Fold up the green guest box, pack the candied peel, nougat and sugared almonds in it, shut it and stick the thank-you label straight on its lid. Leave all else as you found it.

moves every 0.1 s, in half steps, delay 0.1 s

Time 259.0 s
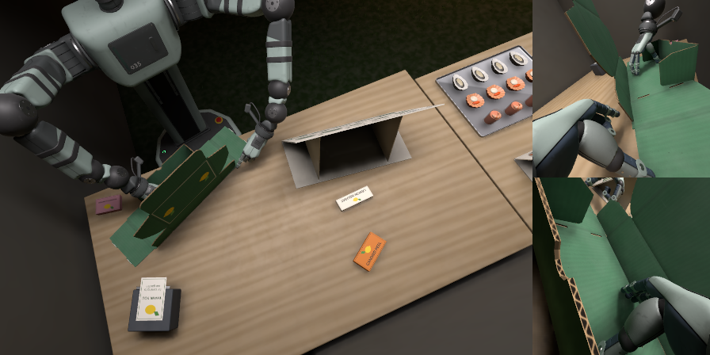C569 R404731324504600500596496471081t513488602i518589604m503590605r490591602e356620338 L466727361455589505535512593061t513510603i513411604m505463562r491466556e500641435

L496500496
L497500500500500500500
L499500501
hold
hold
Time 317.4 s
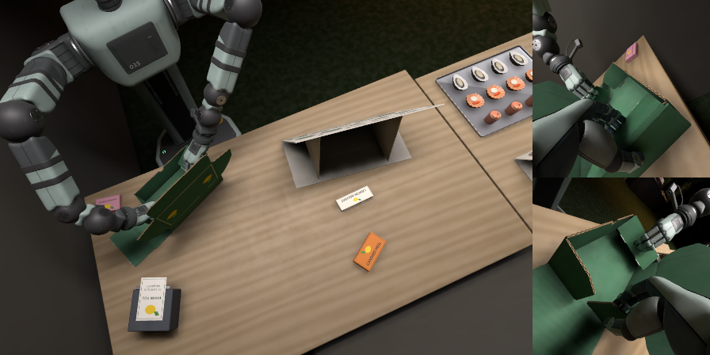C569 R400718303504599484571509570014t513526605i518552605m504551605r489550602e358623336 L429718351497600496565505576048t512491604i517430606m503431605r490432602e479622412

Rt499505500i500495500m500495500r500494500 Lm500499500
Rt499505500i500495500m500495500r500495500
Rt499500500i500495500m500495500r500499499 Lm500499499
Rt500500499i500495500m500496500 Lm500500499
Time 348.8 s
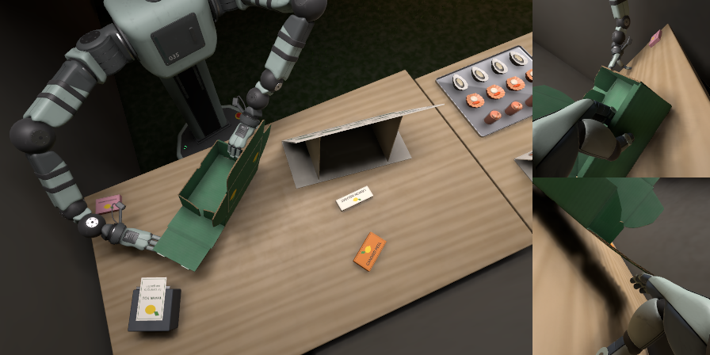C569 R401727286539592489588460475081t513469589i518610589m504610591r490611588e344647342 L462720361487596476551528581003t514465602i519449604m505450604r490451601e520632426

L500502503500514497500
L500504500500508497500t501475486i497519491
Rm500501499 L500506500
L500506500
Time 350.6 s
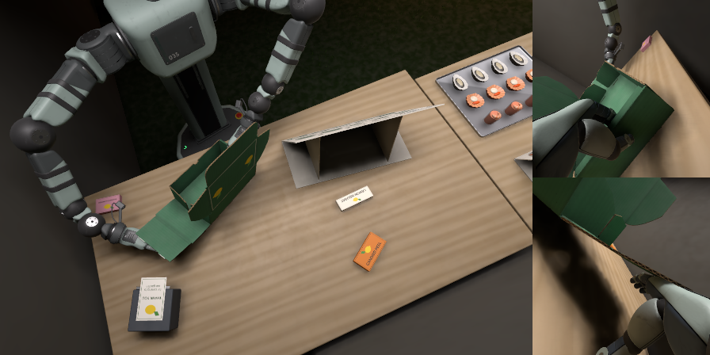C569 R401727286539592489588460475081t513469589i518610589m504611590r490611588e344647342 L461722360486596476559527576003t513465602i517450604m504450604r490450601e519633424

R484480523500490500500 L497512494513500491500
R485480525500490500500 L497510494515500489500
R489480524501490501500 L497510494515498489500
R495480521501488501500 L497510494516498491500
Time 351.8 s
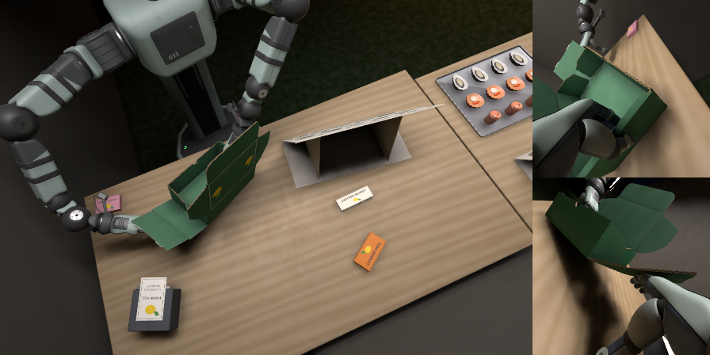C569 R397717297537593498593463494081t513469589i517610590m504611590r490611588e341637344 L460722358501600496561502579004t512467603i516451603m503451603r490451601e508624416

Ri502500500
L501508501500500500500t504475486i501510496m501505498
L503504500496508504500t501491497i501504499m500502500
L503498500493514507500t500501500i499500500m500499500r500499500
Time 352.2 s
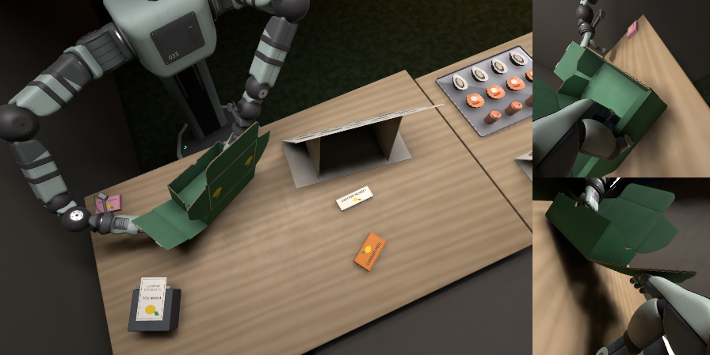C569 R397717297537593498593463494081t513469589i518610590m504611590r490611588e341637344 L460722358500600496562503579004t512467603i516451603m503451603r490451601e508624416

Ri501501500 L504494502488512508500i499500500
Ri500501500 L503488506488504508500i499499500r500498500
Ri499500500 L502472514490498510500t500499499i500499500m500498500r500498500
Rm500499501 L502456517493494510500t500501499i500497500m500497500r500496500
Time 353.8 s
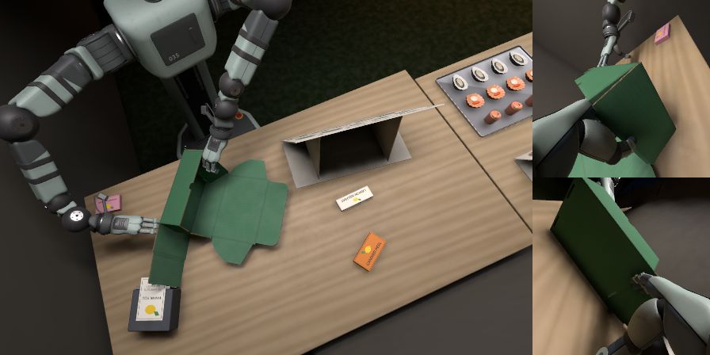C569 R397717297537593498593463495081t513469589i518610590m503609592r490611588e341637344 L446709347496600494545507589019t515473603i517439604m504444604r490440602e497617412

L474554481499494499500i500502500m500501500
Rm502504498 L474558478499494499500t497491498i500498501m500499501
Rr500500499 L481550482500496497500t498487498
Rm502506497 L486544488502500496500t498485499i500497501m500498501
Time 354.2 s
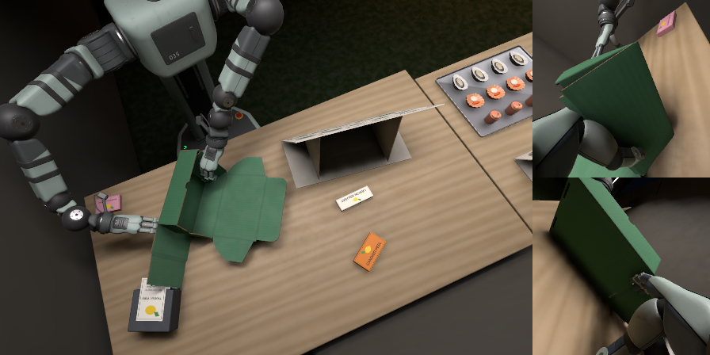C569 R397717297537593498593463494081t513469589i518610590m502607593r489611588e341637344 L442717344496600495541506591032t515488605i517441604m504445604r490444602e492624406

L492546491503500494500t497487498i500498500
Rm503506496 L492546491505500493500t497488499i500498500m500498500
Rm504506496 L490546490503500492500t497490499
Rm504506496 L489544491503502492500t496491499i500498500
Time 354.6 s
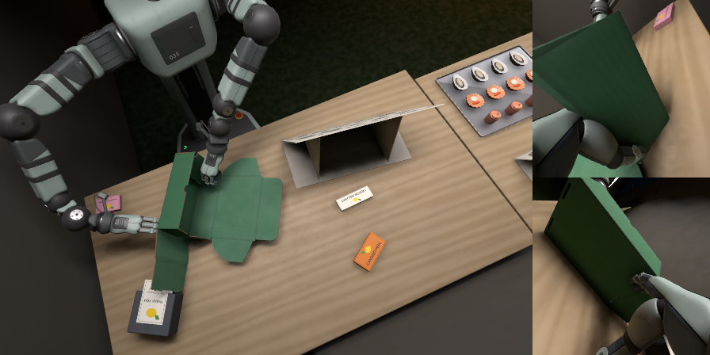C569 R397717297537593498593463494081t513469589i518610590m502610592r489611587e341637344 L441724342496600499540503591033t517486605i517438605m504443605r490444602e490629403

L492532494502500493500t494496499i500501500m500496500r500494500
L496518496t495495499
Rm501500500 L501510501
Rm499497502 L503506506t500501500
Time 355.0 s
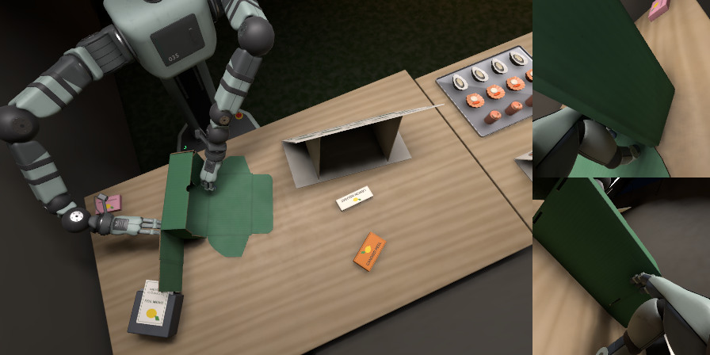C569 R397717296537593498593463494081t513469589i518610590m505614588r489611587e341637344 L439730341499600500540500591030t512482604i517438605m504440605r490440602e486633400

Rm498497503
Rm498497502
Lt501502500
Lt501503500
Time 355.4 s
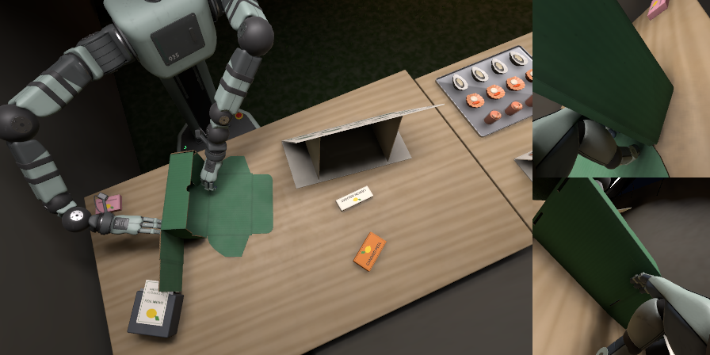C569 R397717297537593498593463495081t513469589i518610590m503611591r489611587e341636344 L439731341500600500540500592030t512481604i517438605m504439605r490438602e486633400

Lt502503501
hold
R500498506 L501502504
R494498508 L495502507500502500500 B501499502
R485498514500502500500 L490502512500504500500 B504498505
R477498519500504500500 L482502516500504500500t501503500 B507498509
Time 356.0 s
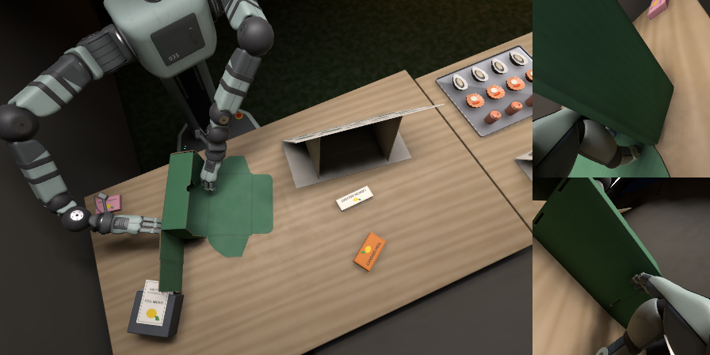C569 R397717297537593498593463495081t513469589i518610590m503610591r489611587e341636344 L439731341500600500540500592031t513482604i517438605m504439605r490438602e486633400

R472498523500506500500 L478502517500504500500 B510497512
R466498528500506500500 L473502521500506500500 B512496514
R461498532500506500500e468486521 L470502524500506500500 B513495516
R458498534500506500500 L470502523500506500500e493506495 B514495516
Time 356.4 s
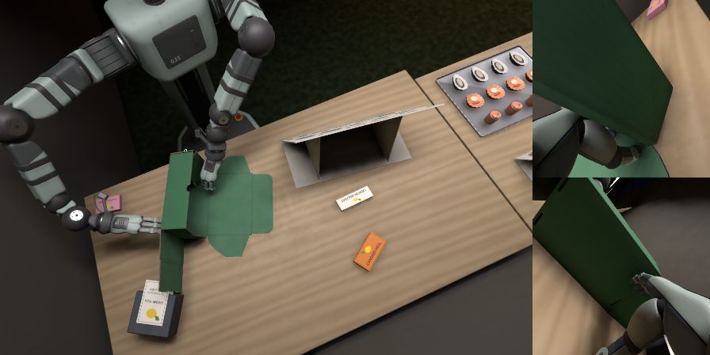C569 R397717297537593498593463494081t513469589i518610590m503610591r489611587e342633341 L439731341500600500541500591031t513483604i517439605m504439605r490438602e487633398

R459498535500506500500 L471502525500506500500t500502501 B514495516
R463498531498506501500 L472502523500506500500 B512496515
R470498527500504500500 L477502519500506500500 B510497513
R475498523500504500500 L481502518500506500500t499500500 B508497510
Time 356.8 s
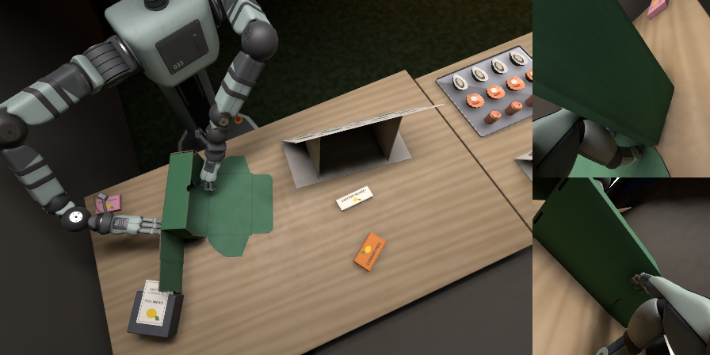C569 R397717297537593498593463494081t513469589i518610590m503610591r489611587e343629336 L439731341500600500540500591033t514484605i517439605m504439605r490438602e489632395

R484498515 L488504514 B506498507
R492498509
hold
Lt498501500
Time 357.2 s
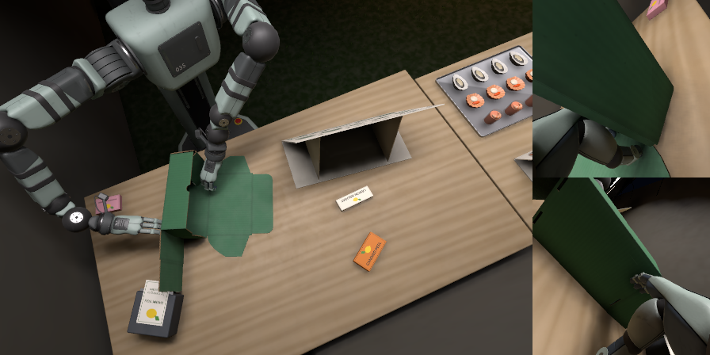C569 R397717297537593498593463494081t513469589i518610590m503610591r489611587e345628334 L439731341500600500541500591032t514483605i517439605m504439605r490438602e490632394

L502502503t498501500
hold
hold
R500500493t500502502i500497502m500497502r500498503 L501502502
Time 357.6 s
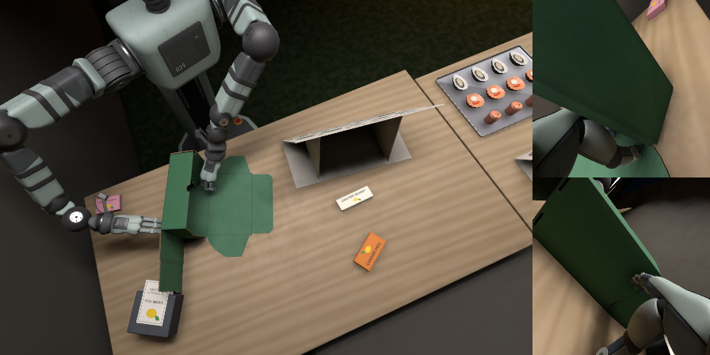C569 R397717297537593498593463495081t513469589i518610590m503610591r489611587e345628334 L439731341500600500541500591032t513483605i517439605m504439605r490438602e490632394

R497504480499502498500t500506505i500494505m500494505r500494505 Lt498501500i501500501
R494506469t500509508i500491508m500491508r500491508 L501504502
R492508463500502497500t500510508i500489508m500489508r500489508 L501506502
R496508458499502496500i500488508m500488508r500488508 L501510504
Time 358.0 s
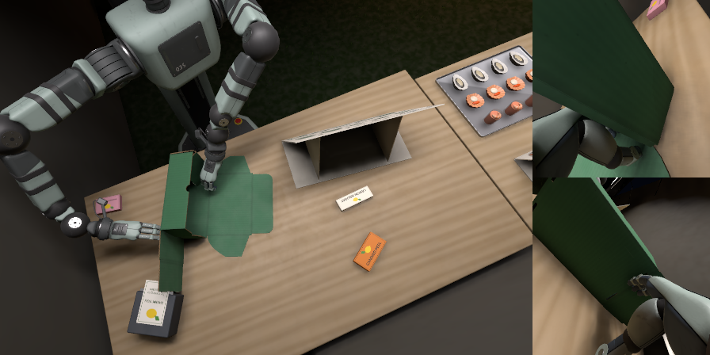C569 R396718292538593498592462494081t513475595i518604596m503604597r489604593e344631333 L439731341500600500541500591032t513484605i518440606m504439605r490438602e489632394

R500510457499504496500t500505503i500488507m500488507r500488507 Lt498499500
R507512460499504496500t500504502i500489506m500488505r500488505 L502512506i500498500
R514512462499504496500t500505503i500488504m500488503r500489503 L504514505
R521514464499504496500t500507503i500488502m500488501r500489501 Li500497500
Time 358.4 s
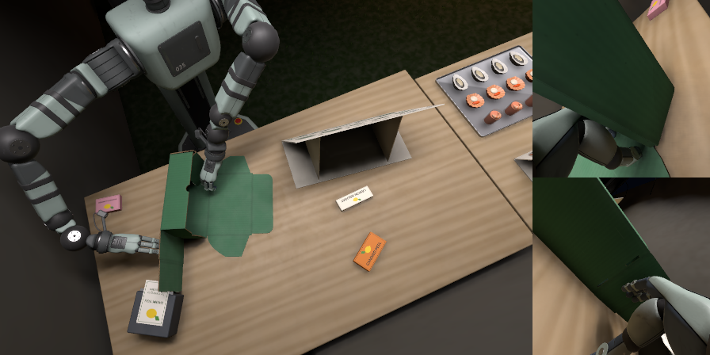C569 R397721282541591497591459492081t513483600i518590604m503589605r490590602e342641332 L439731341500600499541501591032t512484605i518440605m504439605r490438602e489632394

R527516470498504494500t500508504i500490501m500489500r500490500 Lt499498500
R528520471498504494500t500509503i500492500m500489500r500490500
R530520473498502494500t500509502i500491500m500489500r500489500
R526516478499502496500t500510501i500490500m500489500r500489500
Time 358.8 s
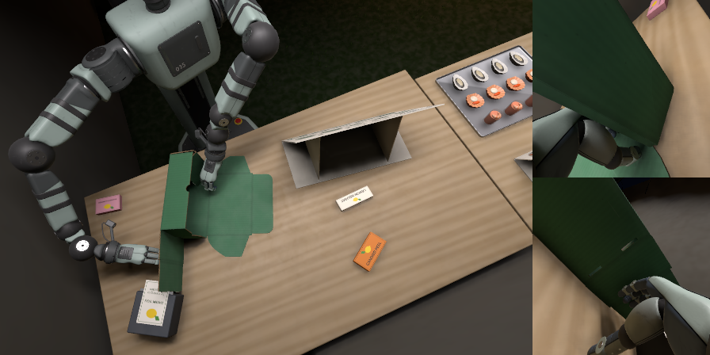C569 R402725275544590495589456490072t513491604i518577606m504575605r490577602e345650329 L439731341500600500541500591032t512483605i517439605m504439605r490438602e489632394

R521510484t500510501i500489500m500489500r500488500
R526502491499500498500t500510500i500490500m500495500r500495500 Li501497500
R529498496499498498500t500510500i500495500m500495500r500495500
R533494498500496500500t500510500i500496500r500497500
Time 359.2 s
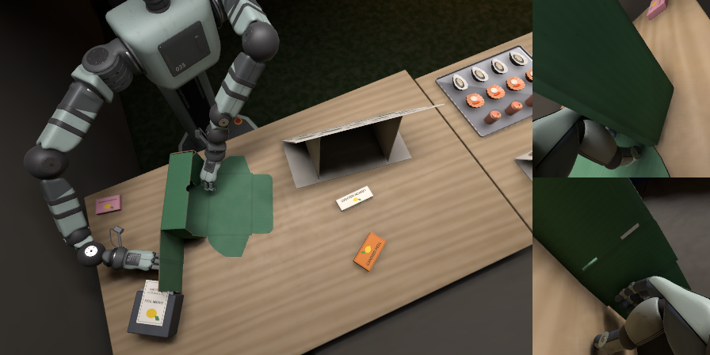C569 R408727272546589495588454490048t513504605i518564606m504565606r490566602e350656327 L439731341500600500541500591032t512483604i518439605m504439605r490438602e489632394

R533494500500494500500t500511500 Lt500498500
R533492500500492500500t500502500i500497500m500499500 Li500498501
R531494502500490500500t500506499i500495499m500498499
R533494500500488500500t501512498i500492498m500497499
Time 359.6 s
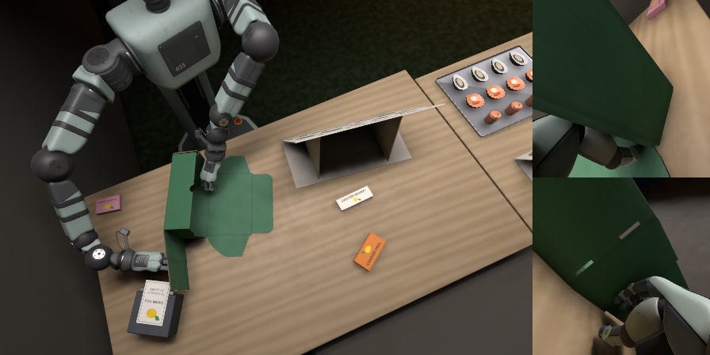C569 R414726271546589497588454494036t513513605i518561606m504561605r490563602e355657325 L439731341500600500541500591032t512483604i518438605m504439605r490438602e489632394

R533494500500486500500t501516497i500492498m500496499 Li500498501
R534496502499486498500t500501501i500504501m500503501 L501514504t499497500
R533498500500486497500t499495501m500506501
R533498500500488497500m500508501 L501514504
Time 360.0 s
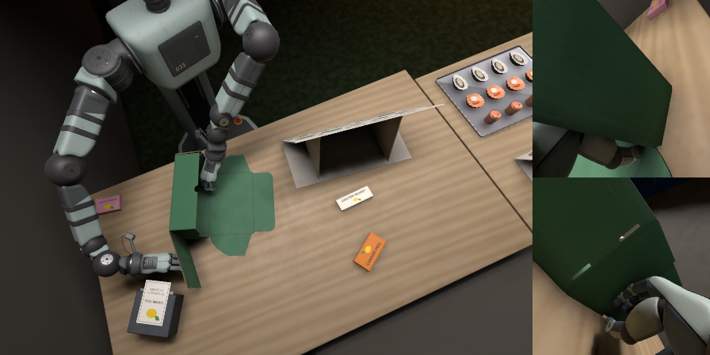C569 R421725271547588502588453503022t513522604i518556605m504558605r490563602e360662324 L439731341500600500540500591033t513484605i517439605m504439605r490438602e490632394

R531498502499488498500i500505500m500505501 Lt498496499
R520496503500492500500i500504500m500504501 Lt498495499
Ri500504500
Ri500504500m500501500 Lt498495499
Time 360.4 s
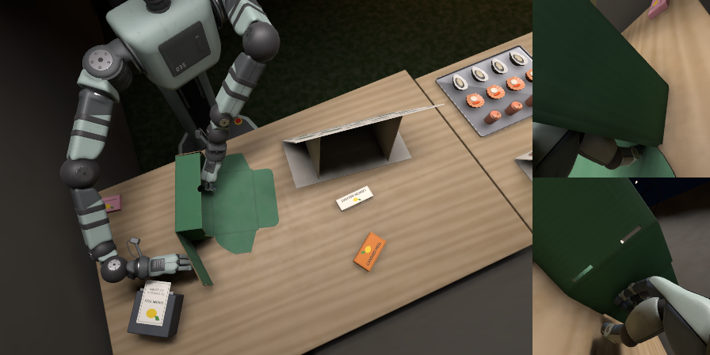C569 R426725271547588506587452509033t513517604i518561605m503564606r490563602e366667324 L440731340500600499540501591031t513483604i517440605m504439605r490438602e490632394

Li501496500
Rm500499500
Rm500498499 L499516506i502495501
R502498503 L499518506t499498500
R512498506500496500500m500498500
R523500510500490500500
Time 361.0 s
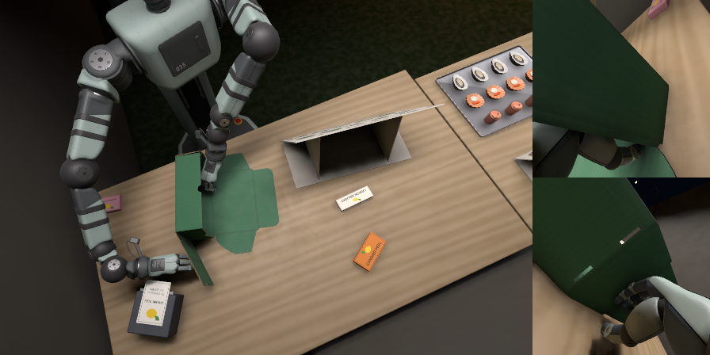C569 R426725271547588505587452509033t512517604i517562605m503563605r490563602e366667324 L440731340500600499540501592030t512482604i517440605m504439605r490438602e490633394

R527500512499488498500i501503501 Lt499499500i502495501
R525502514499486498500 Lt499499501i502494501
R522500513500484497500
R521502514502484499500
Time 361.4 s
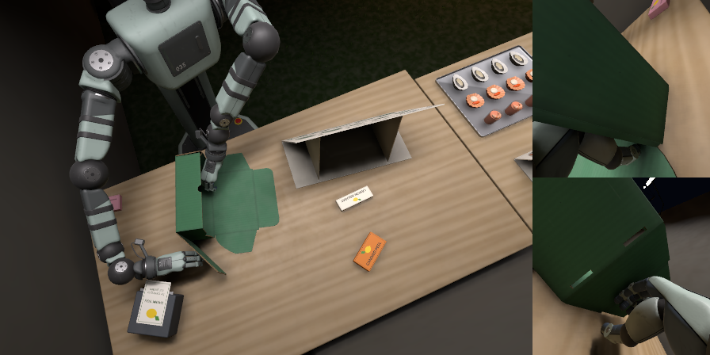C569 R431725273548587510585451518033t512517604i518562606m503562606r490563602e370670324 L440731340500600499540501592030t512482604i518439605m504439605r490438602e490633394

R513502510502490499500i500502500 Lt500500501
R505500506500496500500
hold
Lt500501500
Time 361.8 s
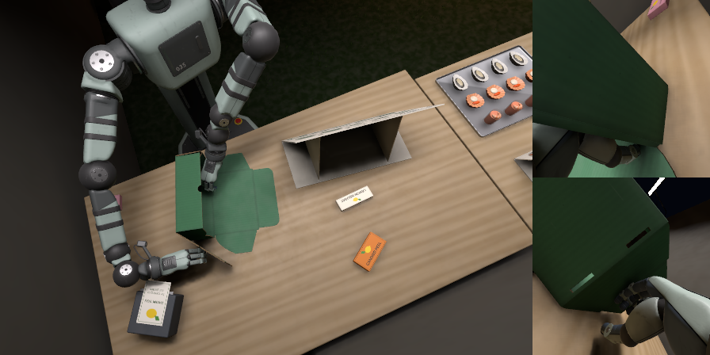C569 R433725275548587513584450522033t512517604i518562606m503562606r490563602e374673324 L439731340500600500540500591030t512481605i518438605m504439605r490438602e489632394

R502498503 Li500495501
R507498510500492500500 Lt501502500
R513498518500484500500
R517500522500480500500i501501500
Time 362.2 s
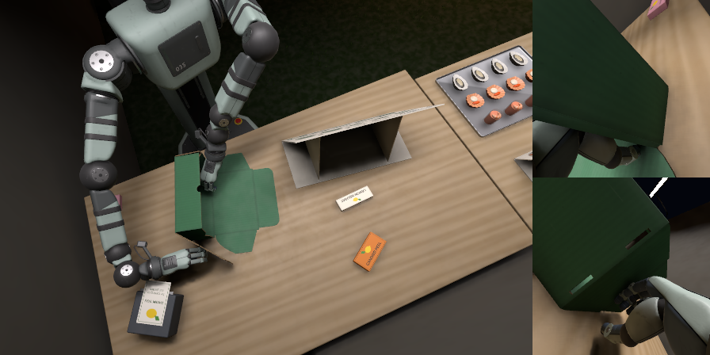C569 R434725276547587515583450525033t512517604i518562605m503562606r490563602e375673324 L439731340500600500541500591030t511482604i518439605m504439605r490438602e489632394

R515500524500478500500 Li500494501
R512500523500476500500 Lt502502501
R510500523500478500500i500501500
R506500515500486500500
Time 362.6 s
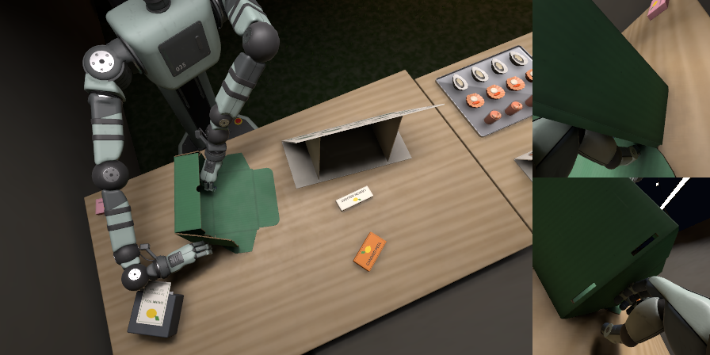C569 R437725280545587522578450537033t512517604i518562605m503562606r490563602e382675325 L439731340500600499541501591030t511482604i518439605m504439605r490438602e489633394

Lt503503501
R501498504
hold
hold
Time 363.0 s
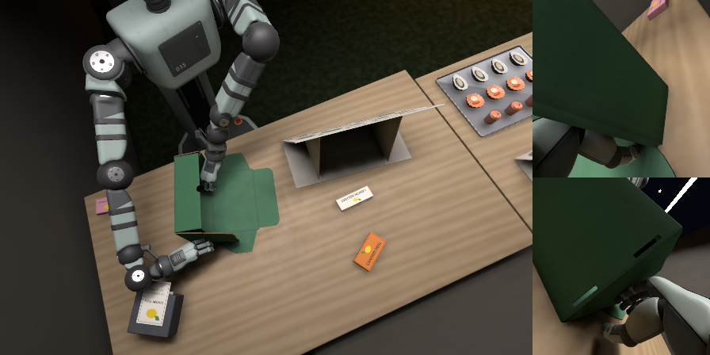C569 R437725282544586525576450542033t512517604i518562605m503562606r490563602e385676325 L439731340500600500541500591030t511482604i518439606m504439605r490438602e489632394

L501500502500500500500t504504501
Li499494501
Lt502502500
Lt499499499i500500499
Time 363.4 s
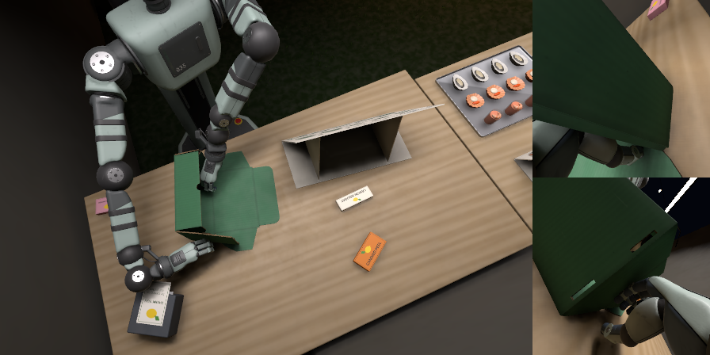C569 R438725281544586525576450542033t512517604i518562605m503562606r490563602e385676325 L439731340500600500541500591035t514485605i518435606m504439605r490438602e489632394

Li500501499
Lt498498499i500502499
Li500503500
L500498503
Ri500499500 Lt499499500i500503500
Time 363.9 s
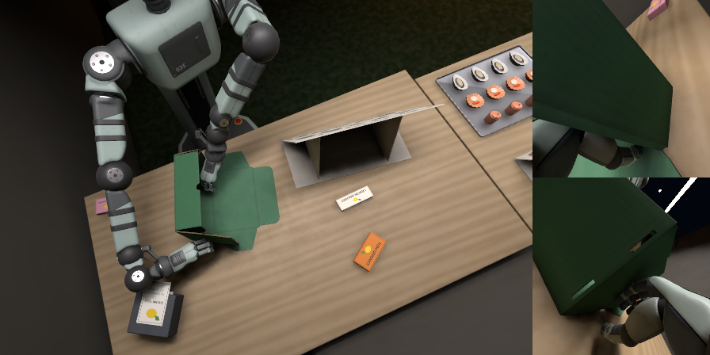C569 R437725281544587525576450542033t512517604i518562605m503562606r490563602e385676325 L439731340500600500541500591034t514484604i518436605m504439605r490438602e489632394

hold
Li500501500
Lt500501500i500499500m500499500
R497496502498504501500 Lt500504500i500496500m500496500r500496500
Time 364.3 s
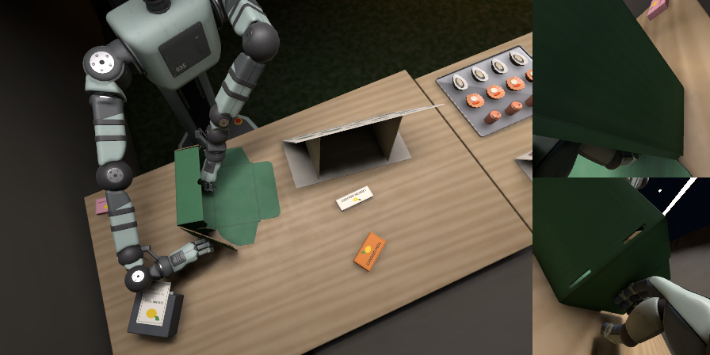C569 R438725281544587525576450542032t512517604i518561605m503562606r490563602e385676325 L439731340500600500541500591031t513482604i517439605m504439605r490438602e489632394

R492494496498510501500
R483488488498518501500
R477486480500524503500
R474484479500528503500
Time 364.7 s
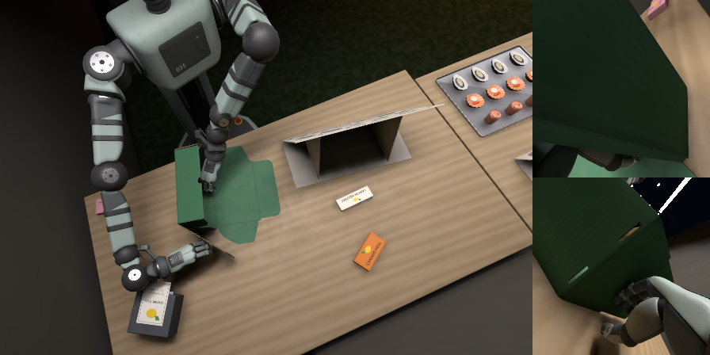C569 R436725279544587521579451536032t512517604i518561605m503562606r490563602e380674324 L439731340500600500541500591038t512486604i518435605m504435605r490434602e489632394

R474482482498528501500
R472478489497528502500 L502500503
R473476498498526504500 L502502503
R471472504501526504500 L504498505
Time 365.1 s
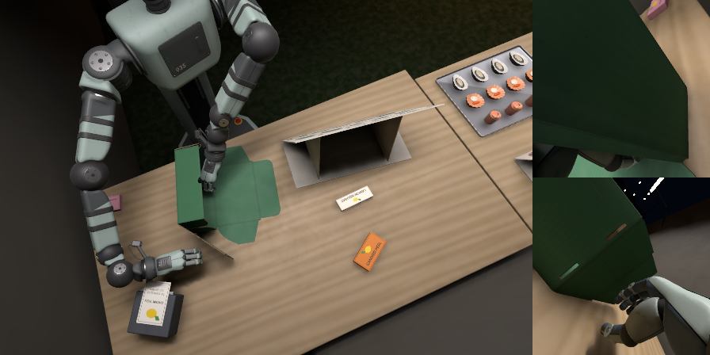C569 R430721274546588511586453520032t512517604i518561605m503562606r490563602e370667323 L439731340500600500541500591039t512486604i518435605m504435605r490434602e489632394

R466472505499528506500 L506484505
R464468505499530506500 L509472506500498507500
R463462508500528507500e464406512 L512474509500494517500
R461456512502528509500 L516482511501492524500
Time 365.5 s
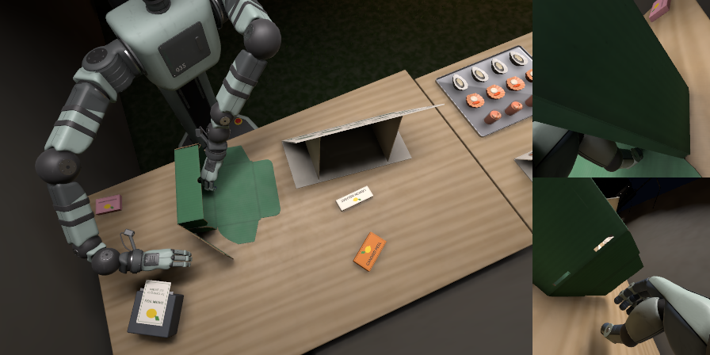C569 R424716273544590501590456502032t512517604i518561605m503562606r490563602e363648322 L440728341498600500540501592039t512486604i518435605m504435605r490434602e491630396

R464450515500528510500 L517488512502490526500
R464446515500528510500 L517488512500490527500
R465440516502526509500 L517488512500490527500
R465440516502526509500e496422538 L514488512502490526500
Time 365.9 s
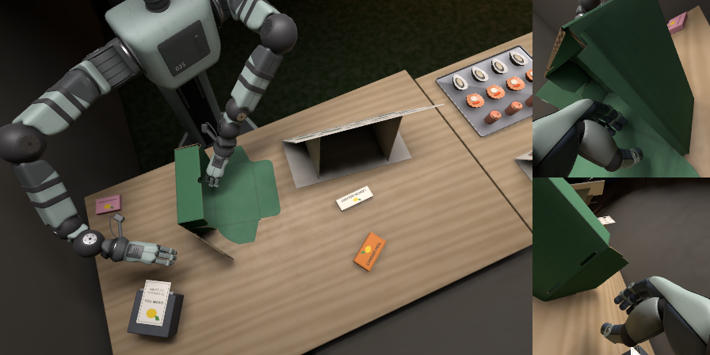C569 R415706275538592493591461482032t512517604i518561605m503562606r490563602e355628328 L443725343480598500533507594039t512486604i518435605m504435605r490434602e502632400

R463440518503526510500 L508486511502490526500
R461440522503524510500 L504482509500490527500
R460438527504522512500 L500478507500490527500
R458440531506522511500e527424550 L499480508502490526500
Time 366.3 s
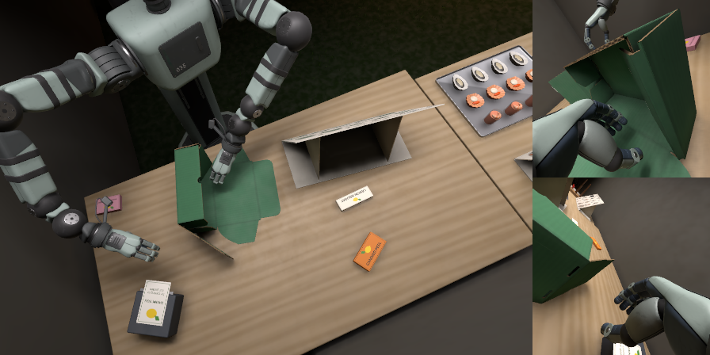C569 R407694278530595488588468465032t512517604i518561605m503562606r490563602e354610338 L445722344461592499524511596039t512486604i518435605m504435605r490434602e511636406

R460436530506522511500e552424549 L499480508502490526500
R466442525506520511500e558436544 L499480508502490526500
R474452522504516509500e551454534 L499480508500490527500
R482468516503510508500 L499480508500490527500
